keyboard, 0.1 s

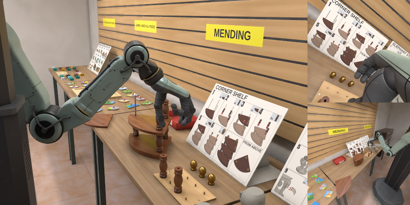R 62 344 932, 1 100 0, 96 -1 29, 50, tips 19 22 149, 31 90 150, 8 91 150, -13 48 79. Base. Camera 576, 0 29 96, 100 0 0

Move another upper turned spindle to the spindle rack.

> a5 r8 w17 q1
